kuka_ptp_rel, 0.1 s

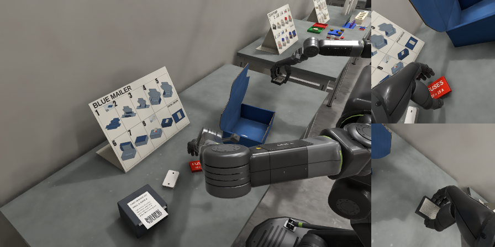R joints 70 93 -72 112 70 -52 32, 432 -462 924, 0 0 -100, 100 -9 0, 49, tips 15 14 124, 21 77 125, 4 78 125, -13 78 121, -28 74 109. L joints 100 54 -124 109 65 -27 29, 473 194 815, -1 1 -100, -76 64 1, 70, tips 15 -4 124, 21 -89 125, 4 -90 125, -13 -90 121, -28 -92 108. Torso joints 264. Base. Camera 80 826 1550, 48 -64 -60, -80 -61 1

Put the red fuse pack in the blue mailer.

R: GRIP(33.7)
L: PTP_REL {A1 -0.14, A2 -0.05, A3 -0.06, A4 -0.28, A5 0.12, A6 0.22, A7 -0.23}
L: GRIP(70.6)
